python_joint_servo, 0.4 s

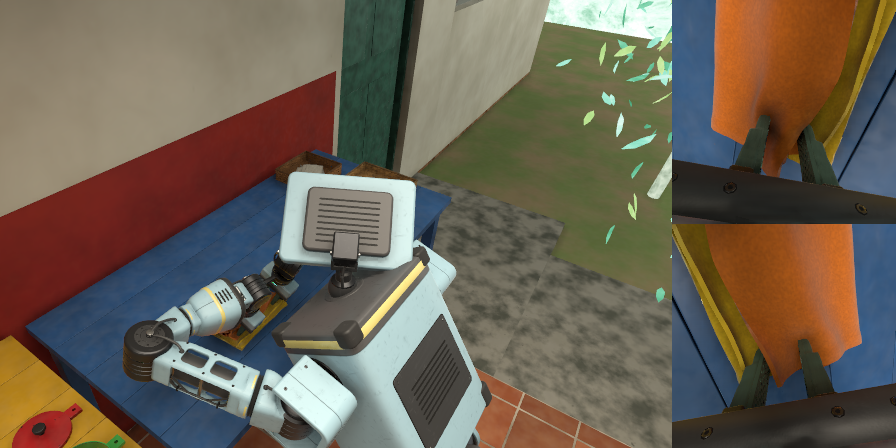R joints 141 29 -104 127 73 -80 8, 469 -85 39, 41 1 -91, 91 3 41, 30. L joints 139 26 -101 125 74 -84 14, 464 69 40, 41 1 -91, -91 -3 -41, 30. Torso joints 279. Base. Camera -269 689 1090, 44 -68 -59, -82 -57 5
right.servo_j([2.463, 0.511, -1.807, 2.213, 1.281, -1.392, 0.140])
right.gripper.move(0.030)
left.servo_j([2.431, 0.449, -1.765, 2.189, 1.289, -1.458, 0.236])
left.gripper.move(0.030)
torso.move(0.279)
base.move(0.000, 0.000, 0.000)

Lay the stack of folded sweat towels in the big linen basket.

right.servo_j([2.475, 0.509, -1.820, 2.211, 1.287, -1.379, 0.140])
left.servo_j([2.431, 0.450, -1.764, 2.188, 1.292, -1.458, 0.235])
torso.move(0.280)
